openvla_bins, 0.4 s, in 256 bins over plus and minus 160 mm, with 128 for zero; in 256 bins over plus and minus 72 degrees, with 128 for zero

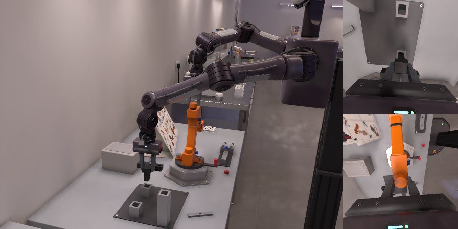R 101 -54 1474, -9 99 13, 96 12 -26, 35. L -100 218 1317, -3 94 34, -96 -12 25, 35. Base. Camera 1525, 4 -96 -29

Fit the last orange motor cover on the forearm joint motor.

128 135 130 128 128 128 0 128 128 128 128 128 128 0 128 128 128
